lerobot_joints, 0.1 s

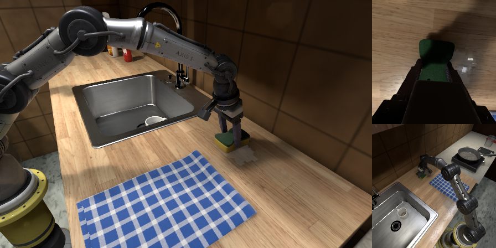R joints 18 42 9 63 5 51 -20, 599 -171 929, 26 -1 -96, 0 -100 1, 48. Camera 215 -529 1320, 43 71 -56, 85 -52 0
{"j1.pos": 17.5, "j2.pos": 42.1, "j3.pos": 8.6, "j4.pos": 63.3, "j5.pos": 5.2, "j6.pos": 51.4, "j7.pos": -20.4, "grip.pos": 60}

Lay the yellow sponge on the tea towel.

{"j1.pos": 16.1, "j2.pos": 41.3, "j3.pos": 9.0, "j4.pos": 64.4, "j5.pos": 5.1, "j6.pos": 50.8, "j7.pos": -18.9, "grip.pos": 58}
